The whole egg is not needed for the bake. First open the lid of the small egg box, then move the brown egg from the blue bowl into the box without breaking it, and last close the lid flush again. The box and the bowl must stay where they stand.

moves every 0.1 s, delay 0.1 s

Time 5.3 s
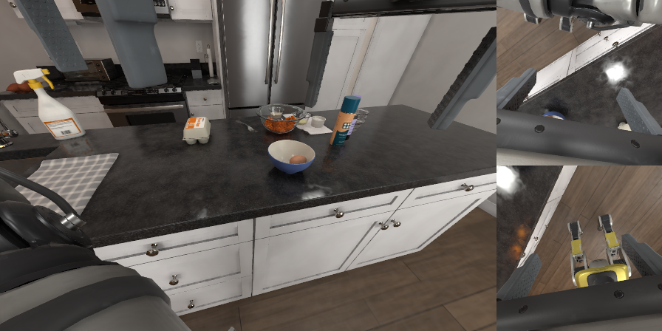C537 R533514300500600500584500447110e582486255 L473503290500600500416500554110e407479288

hold
L497503503501499500500
L493507508502498500500
L485515519503497500500
L475524531506494500500
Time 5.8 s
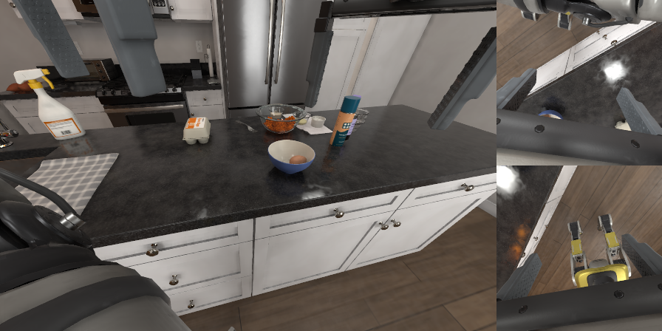C537 R533514300500600500585500447110e582486255 L470505292500600502414499552110e406480289

L469530539508492500500e475539511
L468531542508492500500e475539503
L470531544509492500500e477539500
L472530546510492499500e481541503
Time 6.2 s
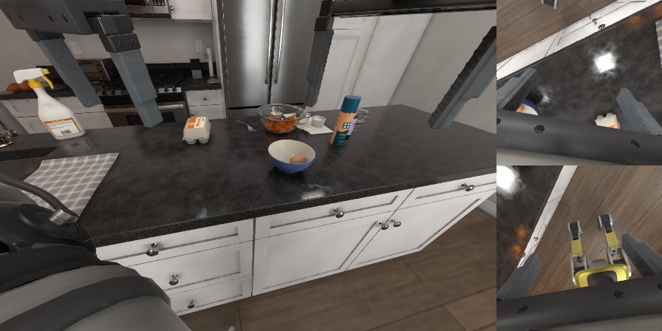C537 R533514300500600500585500447110e582486255 L457518309500599513409494541110e396496293

L476527544509492499500e487538505
L481522538508493500500e492531505
L485519533508494500500e493526501
L486519536508494499500e491511487
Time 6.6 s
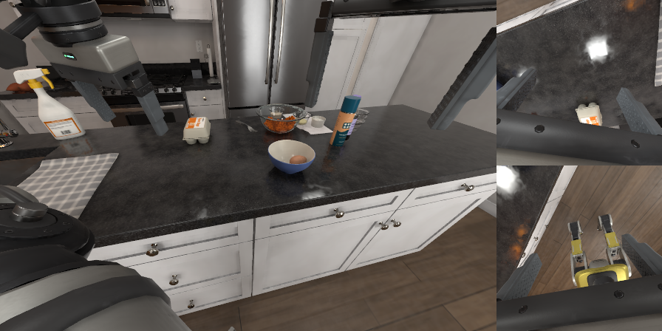C537 R533514300500600500584500447110e582486255 L447529327499597525405491530110e390513295

L485521542509493498500e490491471
L484523547510491498500e493486474
L486523552511491498500
L490523557512491497500
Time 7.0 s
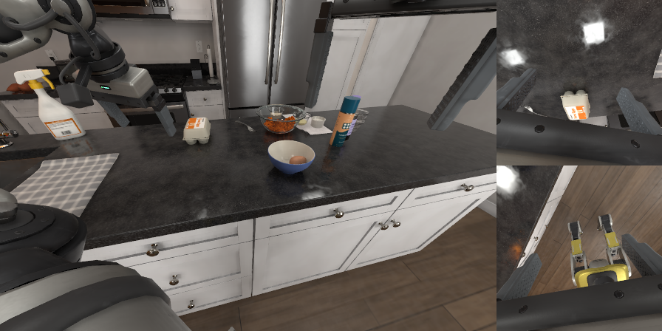C537 R533514300500600500585500447110e582487255 L441539346498593537402491518110e387513287

L493522559512491496500
L495520560512491496500
L499519560512491495500
L504517561512491495500
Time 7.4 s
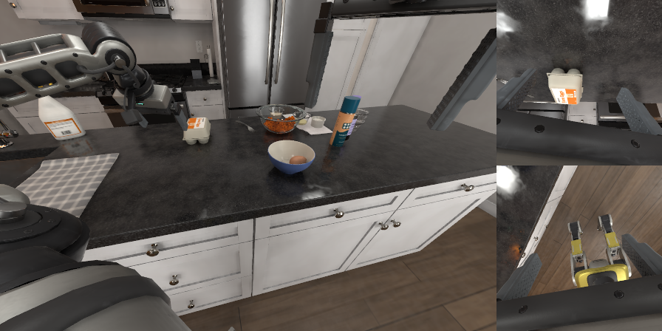C537 R533514300500600500584500447110e582487255 L439549372497585552400495504110e388516294

L507515561512492495500
L510514560511492495500
L512511559511492494500
L513509553510493495500e530534530
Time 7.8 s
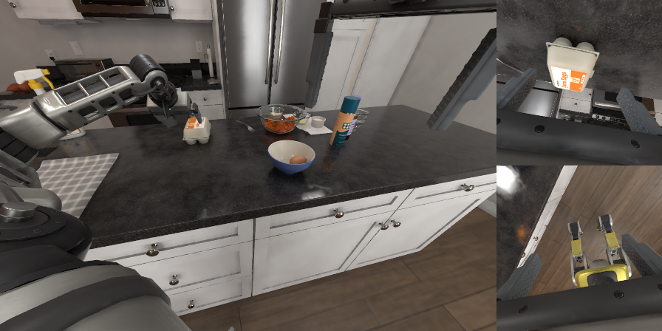C537 R533514300500600500585500447110e582487255 L443556398497577564400503492110e396531309

L509506537507495497500e522517520
L505502521504497498500e512507510
L501500510e505505503
hold
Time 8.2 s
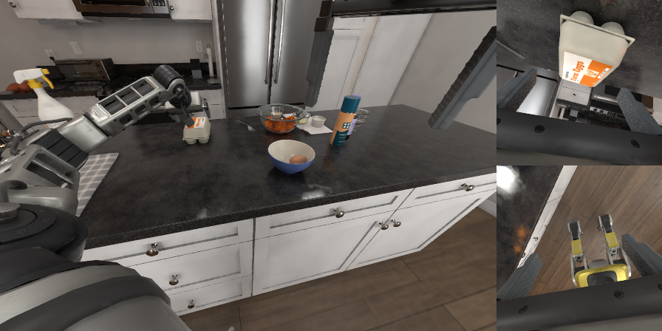C537 R533514300500600500585500447110e582486255 L446558412496571570401508486110e406541319

L499500500501500500500
hold
hold
L498503503
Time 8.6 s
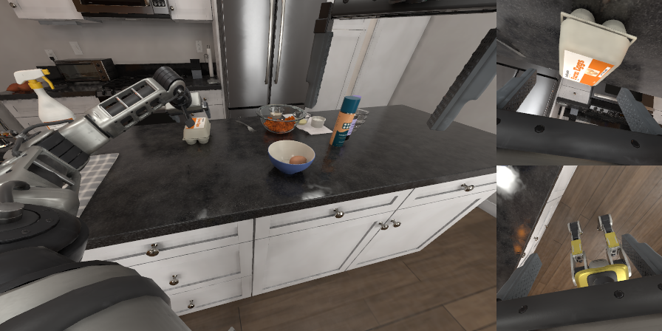C537 R533514300500600500584500447110e582487255 L446558412496570571401509486110e406542319

L497508505
L496517508
L496524510
L498525509
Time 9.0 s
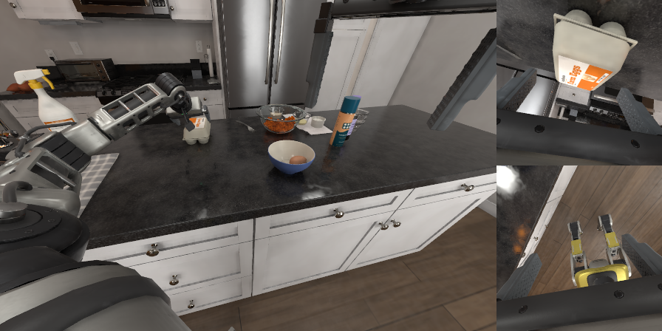C537 R533514300500600500584500447110e582487255 L445563415496570571401509486110e406542319

L499521508
L499514505
L500507502500500500483
hold
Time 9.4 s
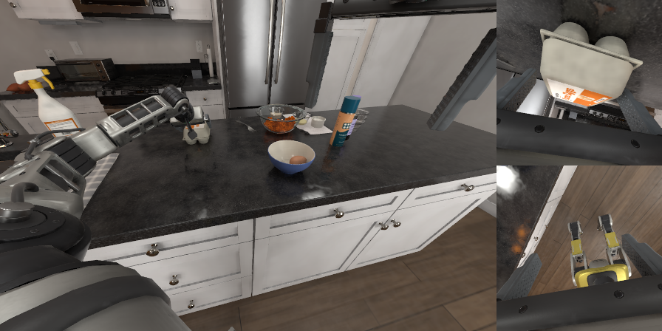C537 R533514300500600500584500447110e582487255 L444571418496570571401509486110e407545319

L500501500
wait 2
L500501500500500501495
hold
L501500500499500503500
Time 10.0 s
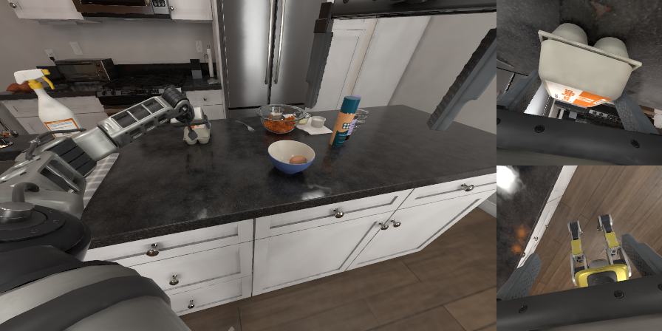C537 R533514300500600500584500447110e582487255 L444572418496570571401508486096e408545319

L501500500499500505500
L500501500499500504500
L498501500499500504500
L497501500499500504500
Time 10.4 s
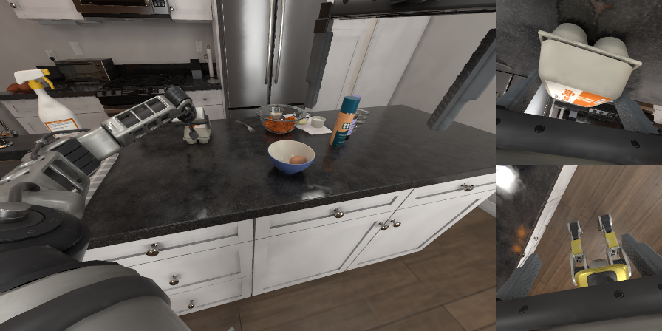C537 R533514300500600500584500447110e582487255 L445571418493570571401504486096e409546320

L497501500499500506500
L499498500498500511500
L501495501497500516500
L504493501496500520500
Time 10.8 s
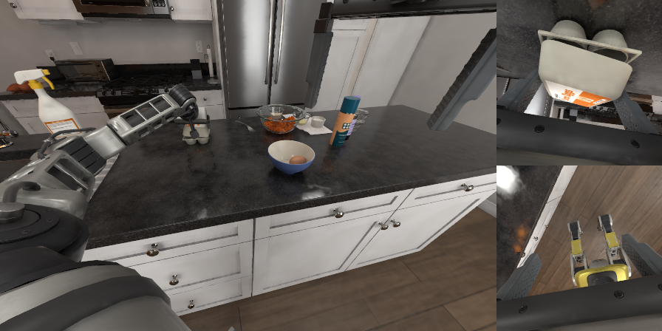C537 R533514300500600500584500447110e582487255 L445569418485570570401492486096e411546322

L506492501496500523500
L508492502497500525500
L510493502497500527500e527494515
L511494502496500527500e527488515
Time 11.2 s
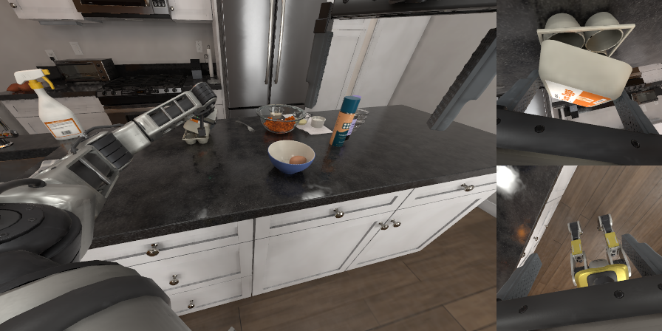C537 R533514300500600500584500447110e582487255 L448566419461564566410458487096e422547329

L510495502496500527500e526486513
L511496502496500527500e528489511
L511498502496500527500e529490510
L512499502496500526500e529491508
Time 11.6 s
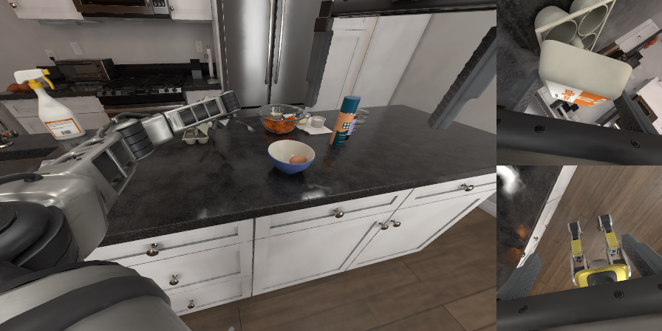C537 R533514300500600500585500447110e582487255 L453563419438547563434425490096e434541335

L512500502496500525500e530491507
L511502502496500522500e528493505
L508502501497500518500e522496503
L505502501498500513500e515498501
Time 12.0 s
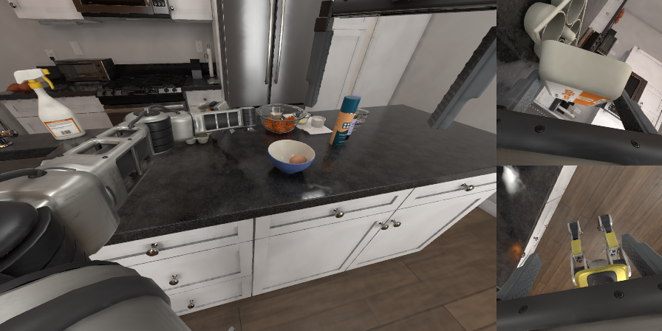C537 R533514300500600500584500447110e582486255 L458562420425525561465406495096e446537338

L503502500498500507514e511498502
L501501500
hold
L500499500500500500500
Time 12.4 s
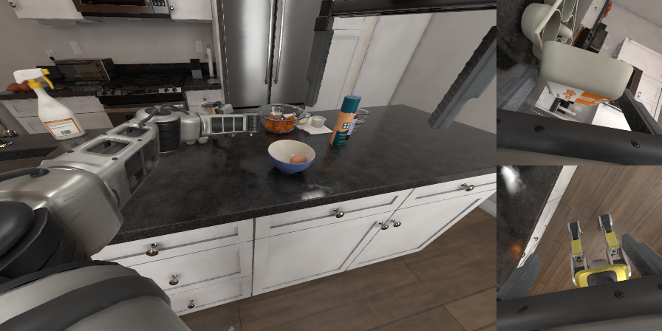C537 R533514300500600500584500447110e582486255 L459562420423519561474403497110e451536338

hold
hold
hold
L505500501
L511499502
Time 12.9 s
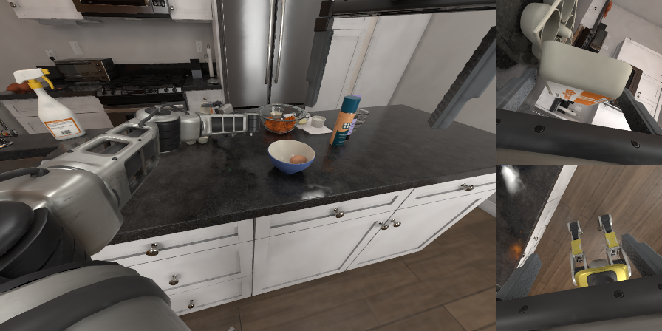C537 R533514300500600500585500447110e582486255 L460562420423518560474403497110e451536338

L520497502e523494501
L527495501501500499496e530489500
L528492493503498492500e524484500
Re500499500 L526491482506495485486e512481499
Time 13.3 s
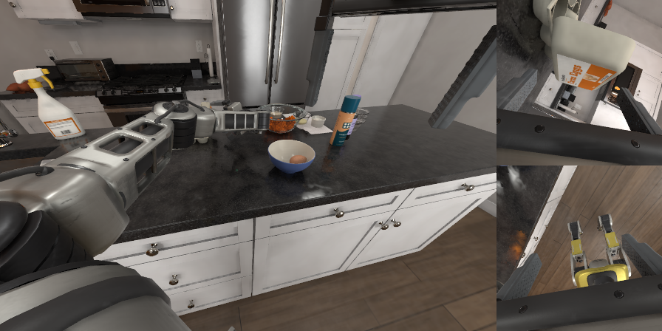C537 R533514300500600500584500447110e582486255 L469560421423519560472404495106e460534338

L528489471508492477500e505477499
L533489465509489471486e504473497
L536490463509487469500e508474497
L537493463508485469486e509479496
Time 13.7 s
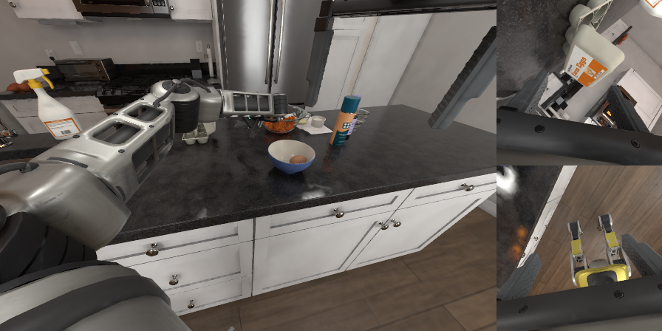C537 R533514300500600500584500447110e582486255 L483556408426540554441422478080e464524338

L537496464507482469500e513481495
L538498466505480470493e516481493
L540500467504479472500e518482492
L541502468503478473500e518483491
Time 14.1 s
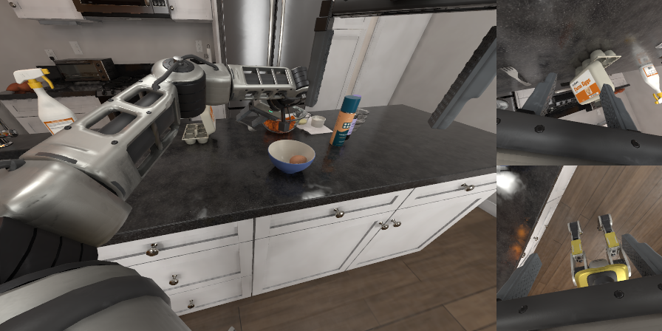C537 R533514300500600500584500447110e582486255 L499554392438567541423458452059e469515335

L541504470502476474500e518487491
L542505471501475474500e517495494
L544507471500473476500
L545510472499472478497
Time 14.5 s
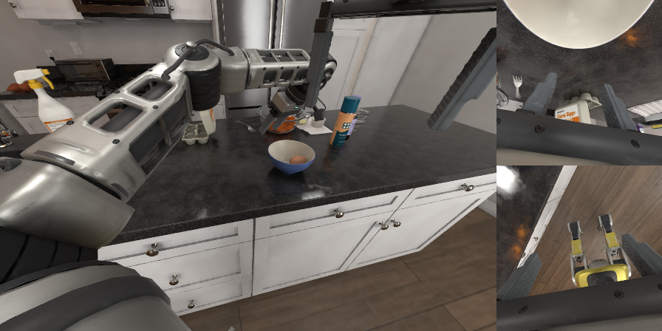C537 R533514300500600500584500446110e582486255 L518556379457587524436489424059e478510332

L546512474498471481500
L544512476498472483500
L532509482498480488500
L519506490499488493500
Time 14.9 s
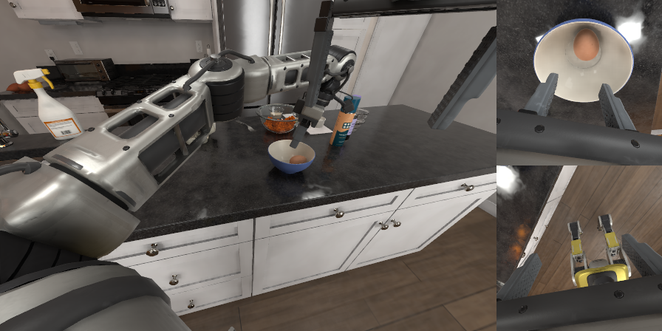C537 R533514300500600500584500447110e582486255 L537561368476597507471499404056e487514329

L509503496
L502501499500499499500
hold
hold
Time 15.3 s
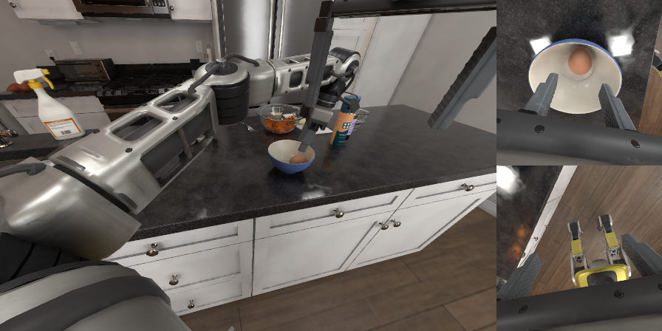C537 R533514300500600500585500447110e582486255 L541562366480598504478500402056e490515328

L500503501500499500500
L499508501500497500497
L498517501500494500500
L498523501500492500497
